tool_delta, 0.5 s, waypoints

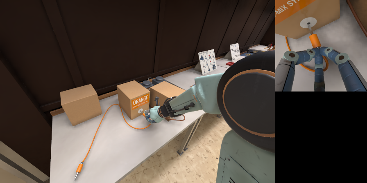R 73 505 458, -37 79 49, 82 53 -22, 2, tips 0 -11 145, 7 0 149, -9 -1 149. Base. Camera 564, 0 55 83, 100 0 0

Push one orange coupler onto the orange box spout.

R502500500500500500499t500499500i487496493m516497493 B500500500
